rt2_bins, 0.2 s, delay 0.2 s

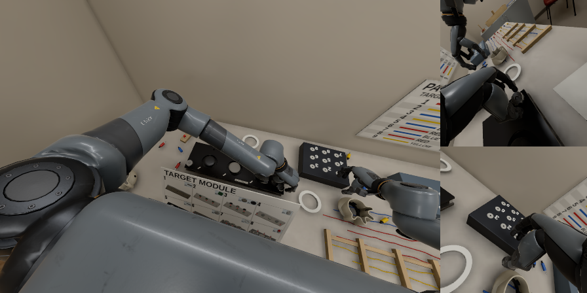R 451 -399 107, 0 1 -100, 100 2 0, 52, tips 17 12 124, 27 81 124, 6 81 125, -13 40 67. L 386 -172 60, 0 0 -100, 6 100 0, 23, tips 17 -19 123, 26 -73 125, 6 -44 75, -13 -40 66. Base. Head 17 57. Camera 117 21 686, 52 16 -84, 29 -96 0

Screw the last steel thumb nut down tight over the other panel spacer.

0 128 128 128 128 128 128 118 128 128 128 128 128 128 128 128 128 128 128 128 128 128 128 128 128 128 194 128 128 128 128 128 128 128 128 128 128 128 128 128 128 128 128 128
